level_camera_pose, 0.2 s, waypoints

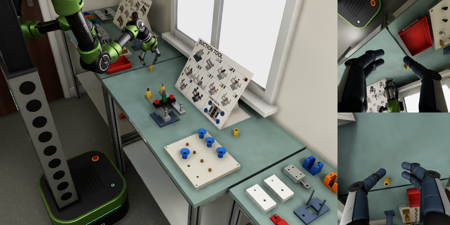R -110 853 1490, -2 100 -1, -91 -2 -41, 34, tips 0 -26 145, 12 25 147, -12 25 146. L -383 782 1512, 24 97 10, 17 -14 98, 42, tips 0 30 145, 12 -29 146, -12 -29 146. Base. Camera 970, 0 63 78, 100 1 0
R473713622498600499409498459034t500500500i500500500m500500500 L404696628524597510517486598042t500500500i500500500m500500500 B500500500

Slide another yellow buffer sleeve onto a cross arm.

R471717640499600500416500445034 L404696628524596510517486598042i500501500m500501500
